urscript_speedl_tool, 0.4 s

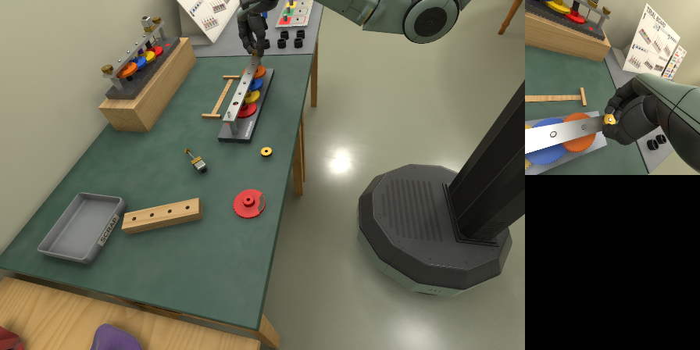R -79 393 803, -1 100 0, -58 0 81, 18, tips 19 36 149, 31 74 150, 8 73 150, -13 51 67. Base. Camera 1310, -12 78 61, 99 15 0

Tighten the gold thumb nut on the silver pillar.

speedl(in_tool([0.001, 0.001, -0.002, 0.00, 0.02, 1.48]), a=5)
rq_move(246)
set_thumb([0.000, 0.000, 0.000])
set_index([0.000, 0.000, 0.000])
set_middle([0.000, 0.000, 0.000])
set_ring([0.000, 0.000, 0.000])
set_base([0.000, 0.000, 0.000])
